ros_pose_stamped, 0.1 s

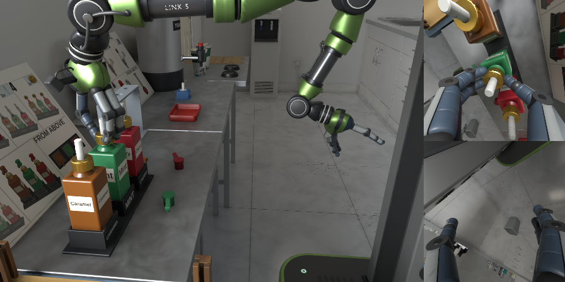R 17 -205 734, -65 -15 -75, 69 -52 -50, 126, tips 0 -75 146, 12 74 147, -12 74 147. L 640 272 956, -16 9 -98, 87 -47 -18, 27, tips 0 23 144, 12 -21 146, -12 -22 147. Base. Camera 348 871 1217, 12 -91 -41, -99 -12 -2
right_pose: {position: {x: 0.0168, y: -0.2055, z: 0.7342}, orientation: {x: -0.802, y: -0.479, z: 0.339, w: 0.110}}
right_gripper: {position: 0.1261}
right_thumb: {thumb_x: 0.0000, thumb_y: -0.0749, thumb_z: 0.1456}
right_index: {index_x: 0.0115, index_y: 0.0737, index_z: 0.1467}
right_middle: {middle_x: -0.0115, middle_y: 0.0737, middle_z: 0.1467}
left_pose: {position: {x: 0.6403, y: 0.2719, z: 0.9558}, orientation: {x: -0.855, y: -0.510, z: 0.046, w: 0.080}}
left_gripper: {position: 0.0270}
left_thumb: {thumb_x: 0.0000, thumb_y: 0.0229, thumb_z: 0.1443}
left_index: {index_x: 0.0115, index_y: -0.0207, index_z: 0.1464}
left_middle: {middle_x: -0.0115, middle_y: -0.0218, middle_z: 0.1465}
base: {forward: 0.0000, left: 0.0000, turn_left: 0.000}

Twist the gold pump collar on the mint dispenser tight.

right_pose: {position: {x: 0.0168, y: -0.2053, z: 0.7342}, orientation: {x: -0.802, y: -0.479, z: 0.339, w: 0.109}}
right_index: {index_x: 0.0115, index_y: 0.0736, index_z: 0.1468}
right_middle: {middle_x: -0.0115, middle_y: 0.0736, middle_z: 0.1468}
left_pose: {position: {x: 0.6406, y: 0.2703, z: 0.9559}, orientation: {x: -0.973, y: -0.212, z: 0.021, w: 0.084}}
left_gripper: {position: 0.0123}
left_thumb: {thumb_x: 0.0000, thumb_y: 0.0019, thumb_z: 0.1363}
left_index: {index_x: 0.0115, index_y: -0.0037, index_z: 0.1404}
left_middle: {middle_x: -0.0115, middle_y: -0.0028, middle_z: 0.1395}
